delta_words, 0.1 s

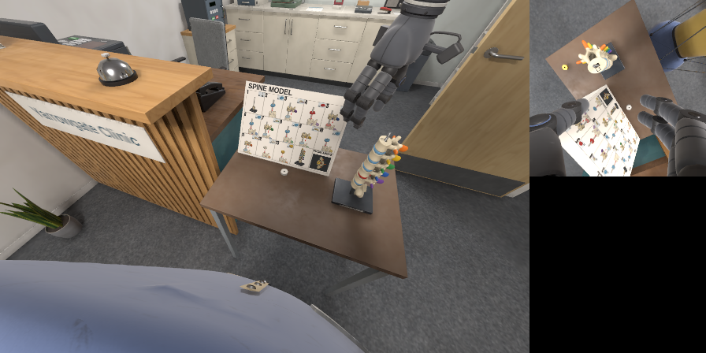R 244 233 391, -3 100 4, -80 0 -59, 82, tips 0 -59 177, 15 46 176, -15 45 175. Base. Camera 576, 0 78 63, 100 0 0

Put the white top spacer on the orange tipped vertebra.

R left 32 down 5 away 11 tipnear 1 cw 6 close 19t500509500i500487484m500488485 B500500500
